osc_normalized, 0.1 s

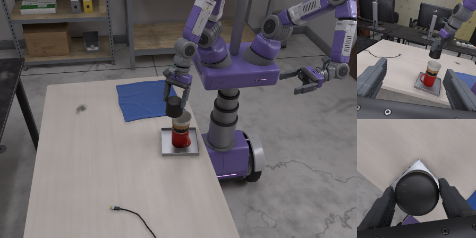R 329 -379 265, 24 -20 -95, -64 -77 0, 72. L 410 70 369, 14 -99 -10, -99 -14 1, 94. Camera 1356 -605 1084, -73 18 -66, 20 98 5

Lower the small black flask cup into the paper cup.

[-0.028, 0.080, -0.036, -0.008, 0.009, 0.011, -0.38, 0.000, 0.000, 0.000, 0.000, 0.000, 0.000, -1.00]
